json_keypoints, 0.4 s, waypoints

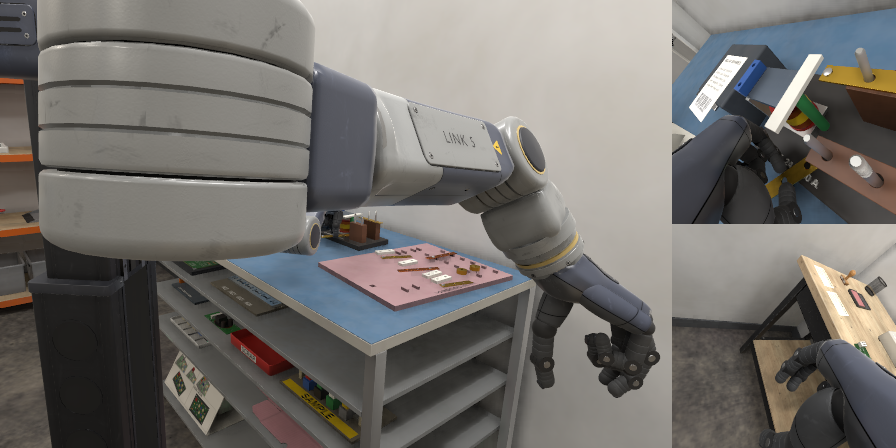R 493 -240 175, 0 0 -100, 100 0 0, 49, tips 15 14 125, 24 79 126, 6 78 125, -10 40 66, -21 40 60. L 219 760 19, 0 0 -100, 22 -98 0, 4, tips 18 -32 107, 18 -59 108, 7 -45 63, -10 -42 56, -22 -42 51. Base. Camera 251 -658 428, -2 97 -25, 100 3 4
{"right": {"points": [492.3, -239.0, 294.8, 458.3, -239.6, 174.7, 527.4, -239.6, 175.0], "thumb": [15.0, 14.4, 124.5], "index": [23.9, 78.7, 125.6], "middle": [5.9, 78.4, 125.4], "ring": [-10.2, 39.8, 66.5], "little": [-21.3, 39.6, 59.7]}, "left": {"points": [219.4, 760.1, 138.9, 221.7, 748.0, 18.9, 216.4, 771.8, 18.9], "thumb": [17.8, -32.5, 107.0], "index": [18.2, -59.0, 107.9], "middle": [6.5, -44.7, 63.1], "ring": [-10.3, -41.9, 56.0], "little": [-21.8, -41.5, 51.1]}, "base": [0.0, 0.0, 0.000]}

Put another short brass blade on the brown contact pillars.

{"right": {"points": [492.0, -239.4, 295.0, 457.9, -240.0, 174.8, 527.1, -240.0, 175.1], "thumb": [15.1, 14.2, 124.5], "middle": [5.8, 77.5, 125.4], "ring": [-10.3, 39.9, 66.4], "little": [-21.7, 39.6, 59.1]}, "left": {"points": [194.0, 753.5, 177.4, 195.7, 743.6, 57.4, 191.8, 763.3, 57.4], "thumb": [18.8, -42.2, 101.9], "index": [20.2, -50.2, 102.7], "middle": [6.6, -44.8, 62.9], "ring": [-10.6, -42.1, 55.7], "little": [-21.4, -41.5, 50.8]}, "base": [0.0, -0.1, 0.000]}
